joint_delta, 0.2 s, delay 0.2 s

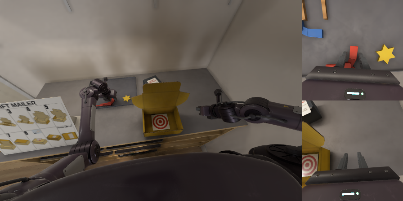R joints 38 106 -70 138 -26 -30 -69, 390 -357 915, 57 -3 -82, -5 -100 0, 30. L joints 27 3 4 73 -44 -84 -149, 620 211 819, 26 -4 -97, -15 -99 0, 38. Torso joints 740. Base. Head -9 54. Camera 126 -13 1441, 57 -9 -82, -15 -99 0

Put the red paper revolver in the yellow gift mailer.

L498502498504500503501488 B500500500
